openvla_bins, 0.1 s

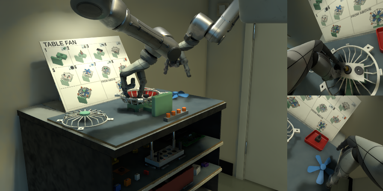R 141 -98 1313, 2 97 25, -73 -16 66, 73, tips 9 -10 133, 16 112 134, 7 47 80, -11 44 71. L -40 0 1132, 3 97 26, 99 0 -14, 14, tips 15 -29 134, 17 -70 135, 7 -48 70, -11 -44 62. Camera 346, -2 -97 -25

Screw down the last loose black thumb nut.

128 128 128 128 128 128 181 128 128 128 128 128 128 128 128 128 128 128 128 128 129 128 127 101 121 34 128 128 128 128 127 128 128 128 130 128 129 130
